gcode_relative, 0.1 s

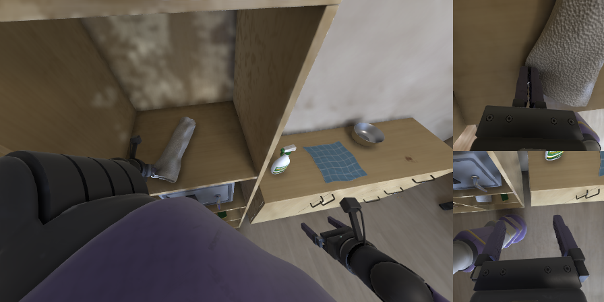R 273 -124 1297, 46 42 -78, 72 -69 5, 68. L 129 424 1243, 39 26 -89, 54 -84 -1, 3. Head 35 55. Camera 71 41 1748, 47 33 -82, 57 -82 0

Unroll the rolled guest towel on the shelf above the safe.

T2 G91 G1 X2.5 Y-0.2 Z5.4 A1.1 B-0.8 C1.2 S2.1
